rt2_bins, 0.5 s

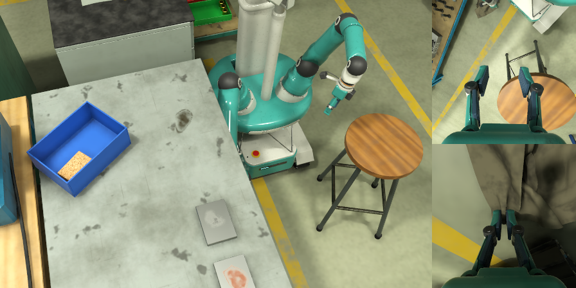R 343 -195 16, 1 0 -100, -62 -78 -1, 8. L 418 117 801, 0 -21 -98, -57 80 -17, 51. Camera 1357 -680 2222, -53 17 -83, 30 96 1

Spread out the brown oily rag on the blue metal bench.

0 129 128 133 128 128 128 240 128 128 128 128 128 128 120
